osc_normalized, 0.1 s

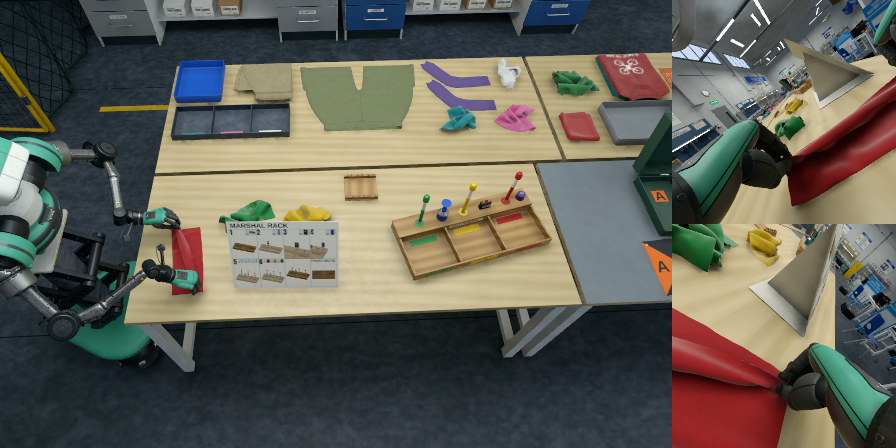R 578 -189 18, 0 0 -100, 100 1 0, 0, tips 14 45 123, 21 52 126, 3 46 125, -12 47 122, -28 49 110. L 492 73 49, 55 3 -83, -83 -5 -55, 0, tips 14 -45 122, 19 -57 126, 3 -52 124, -12 -49 122, -28 -50 109. Base. Camera 1069 -1027 1725, 5 53 -84, 100 -9 0

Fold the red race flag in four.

[0.000, 0.000, 0.000, 0.000, 0.000, 0.000, 1.00, 0.000, 0.000, 0.000, 0.000, 0.000, 0.000, 0.000, 0.000, 0.000, 0.000, 0.000, 0.000, 0.000, 0.000, 0.000, -0.003, 0.001, 0.007, 0.006, -0.050, -0.001, 1.00, 0.000, 0.000, 0.000, 0.000, 0.000, 0.000, 0.000, 0.000, 0.000, 0.000, 0.000, 0.000, 0.000, 0.000, 0.000, 0.000, 0.000, 0.000]
